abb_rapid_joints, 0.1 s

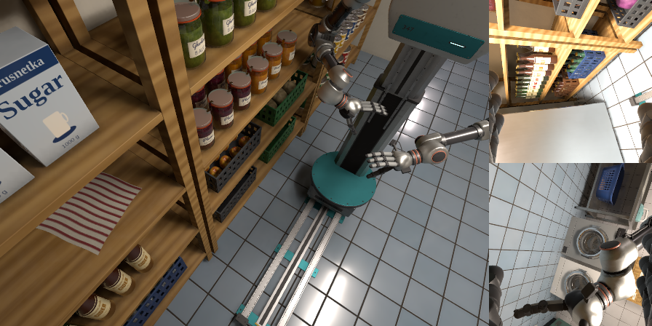R joints -16 27 -30 127 71 -80 -85, 213 -46 950, -32 80 -50, -36 38 85, 126, tips 0 -75 145, 23 74 147, 0 74 147, -23 74 147. L joints -14 28 -48 100 -18 -2 30, 390 57 890, 60 -70 -39, -30 25 -92, 126, tips 0 76 145, 23 -74 147, 0 -74 147, -23 -74 147. Torso joints 916. Base. Camera 1191 -42 1798, -47 -30 -83, -57 82 3
T_ROB_R: MoveAbsJ [-16.4,26.9,-29.7,127.2,71.2,-79.6,-84.9], vmax, fine, tool0;
T_ROB_R: g_MoveTo 126.1;
T_ROB_R: Set_thumb [0.0,-75.4,145.1];
T_ROB_R: Set_index [23.0,73.7,146.7];
T_ROB_R: Set_middle [0.0,73.7,146.7];
T_ROB_R: Set_ring [-23.0,73.7,146.7];
T_ROB_L: MoveAbsJ [-14.2,28.5,-47.7,99.6,-18.2,-2.1,30.3], vmax, fine, tool0;
T_ROB_L: g_MoveTo 126.1;
T_ROB_L: Set_thumb [0.0,75.6,144.9];
T_ROB_L: Set_index [23.0,-74.0,146.6];
T_ROB_L: Set_middle [0.0,-74.0,146.6];
T_ROB_L: Set_ring [-23.0,-74.0,146.6];
Set_torso [915.7];
Set_base [0.0,0.0,0.0];

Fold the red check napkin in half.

T_ROB_R: MoveAbsJ [-16.2,26.9,-29.7,127.0,71.4,-79.7,-84.9], vmax, fine, tool0;
T_ROB_R: Set_thumb [0.0,-75.3,145.1];
T_ROB_R: Set_index [23.0,73.6,146.8];
T_ROB_R: Set_middle [0.0,73.6,146.8];
T_ROB_R: Set_ring [-23.0,73.6,146.8];
T_ROB_L: MoveAbsJ [-13.9,28.5,-47.8,99.4,-18.1,-2.1,30.4], vmax, fine, tool0;
T_ROB_L: Set_thumb [0.0,75.8,144.8];
T_ROB_L: Set_index [23.0,-74.1,146.5];
T_ROB_L: Set_middle [0.0,-74.1,146.5];
T_ROB_L: Set_ring [-23.0,-74.1,146.5];
Set_base [13.6,-0.1,-1.3];
